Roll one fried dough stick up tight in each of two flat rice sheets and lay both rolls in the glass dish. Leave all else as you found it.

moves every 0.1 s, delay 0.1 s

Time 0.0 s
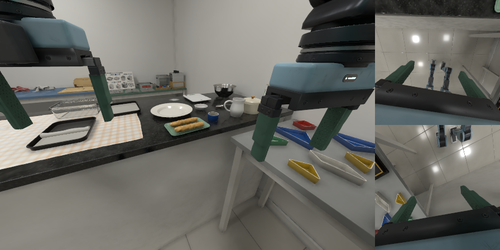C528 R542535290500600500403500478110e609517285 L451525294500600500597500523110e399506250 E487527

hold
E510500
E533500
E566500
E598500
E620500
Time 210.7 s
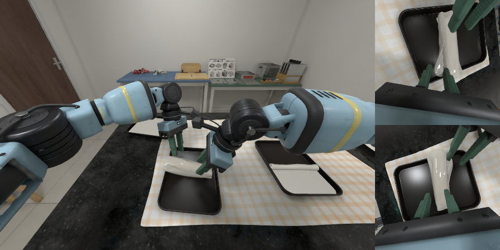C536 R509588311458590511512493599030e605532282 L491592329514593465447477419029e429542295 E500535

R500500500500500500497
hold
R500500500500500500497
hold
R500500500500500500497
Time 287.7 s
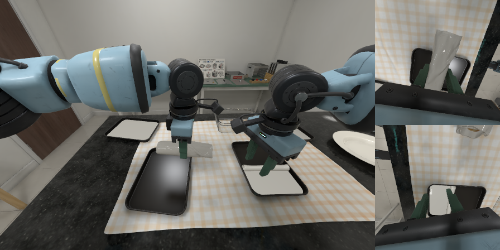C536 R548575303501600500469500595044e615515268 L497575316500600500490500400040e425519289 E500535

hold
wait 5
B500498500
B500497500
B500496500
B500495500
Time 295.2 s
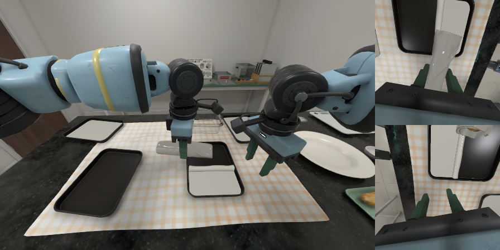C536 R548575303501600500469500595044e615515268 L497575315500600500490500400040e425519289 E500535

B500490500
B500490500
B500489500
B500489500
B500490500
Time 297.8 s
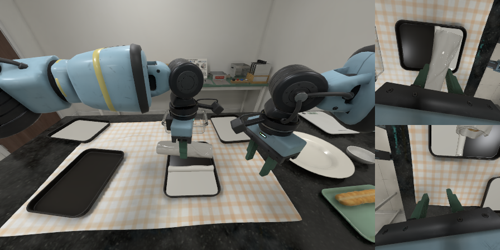C536 R548575303501600500469500595044e615515268 L498575316500600500490500400040e425519289 E500535

B500491499
B500490500
B500489500
B500489500
B501490500
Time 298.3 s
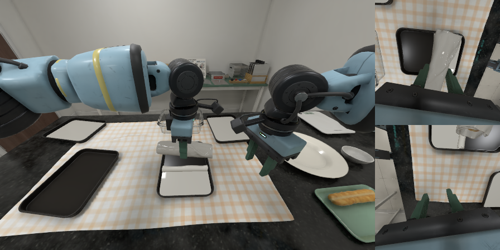C536 R548575303501600500469500595044e615515268 L498575316500600500490500400040e425519289 E500535

B501490500
B500490500
B500490500
B500491500
B500492500
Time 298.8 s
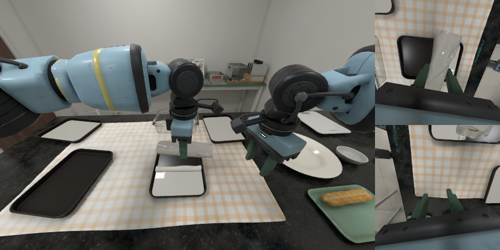C536 R548575303501600500469500595044e615515268 L497575316500600500490500400040e425519289 E500535

B500492500
B500493500
B500494500
B500495500
B500497500
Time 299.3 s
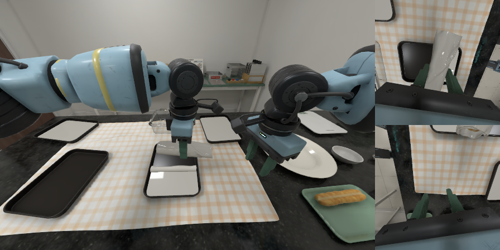C536 R548575303501600500469500595044e615515268 L497575316500600500490500400040e425519289 E500535

B500498500
hold
hold
B500499500
B500497500
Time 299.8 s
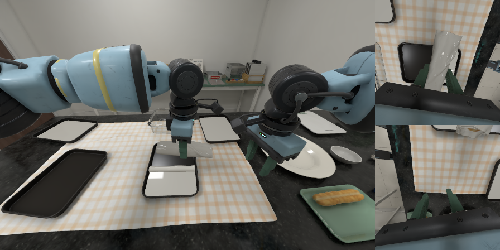C536 R548575303501600500469500595044e615515268 L497575316500600500490500400040e425519289 E500535

B500496500
B500495500
B500494500
B500493500
B500492500
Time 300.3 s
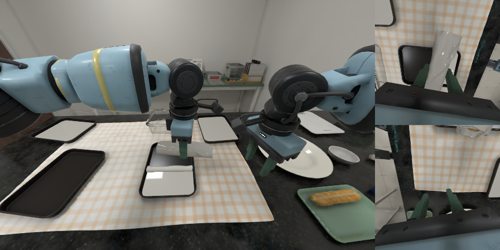C536 R548575303501600500469500595044e615515268 L498575316500600500490500400040e425519289 E500535

B501492499
B501491499
B500490500
B500490500
B500490500
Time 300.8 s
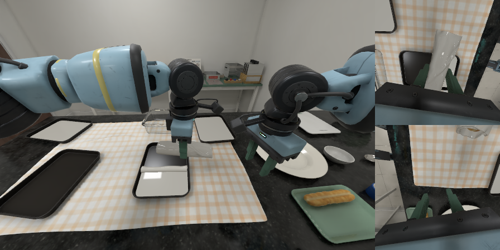C536 R548575303501600500469500595044e615515268 L498575315500600500490500400040e425519289 E500535

B500490500
B500489500
B500489500
B500490500
B500491500
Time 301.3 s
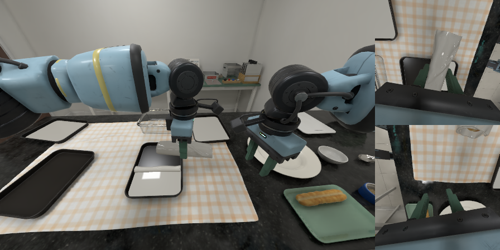C536 R548575303501600500469500595044e615515268 L497575315500600500490500400040e424519289 E500535

B500491500
B500491500
B500492500
B500494500
B501495500
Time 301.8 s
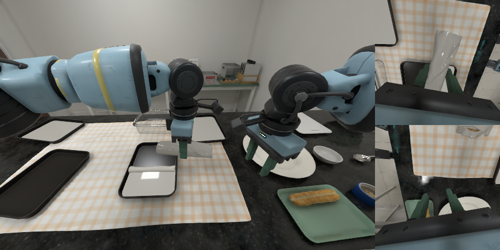C536 R547575303501600500469500595044e615515268 L497575315500600500490500400040e424519289 E500535

B501495500
B500496500
hold
B500499500
hold
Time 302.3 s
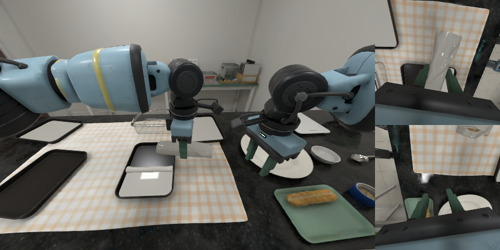C536 R547575303501600500469500595044e615515268 L497575316500600500490500400040e425519289 E500535

B500499500
B500498500
B500496500
B500496500
B500495500
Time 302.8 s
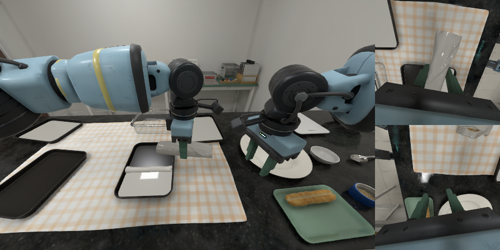C536 R548575303501600500469500595044e615515268 L498575316500600500490500400040e425519289 E500535

B500494500
B500493500
B500493499
B500492499
B500491500
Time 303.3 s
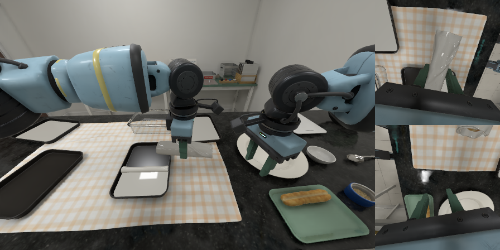C536 R548575303501600500469500595044e615515268 L497575316500600500490500400040e425519289 E500535

B500491500
B500490500
B500490500
B501490500
B501490500
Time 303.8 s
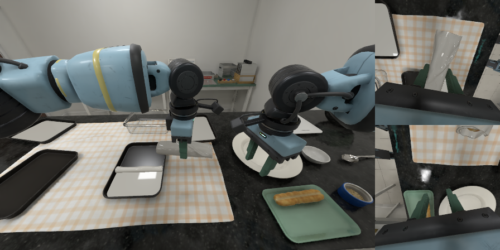C536 R548575303501600500469500595044e615515268 L497575316500600500490500400040e425519289 E500535

B500489500
B500489500
B500489500
B500490500
B500490500
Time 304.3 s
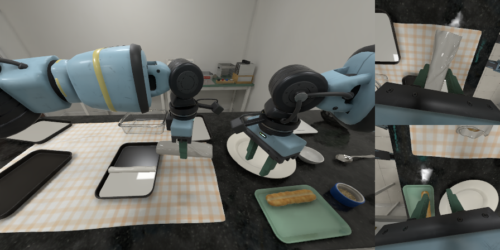C536 R548575303501600500469500595044e615515268 L497575316500600500490500400040e424519289 E500535

B500490500
B500491500
B500491500
B500492500
B500493500
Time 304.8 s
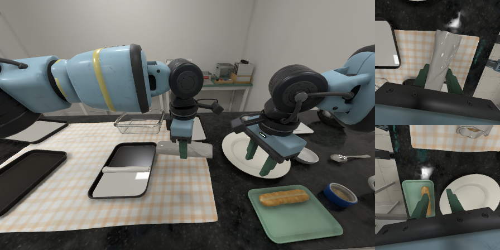C536 R548575303501600500469500595044e615515268 L498575316500600500490500400040e425519289 E500535

B500493499
B500494500
B500495500
B501496500
B501497500
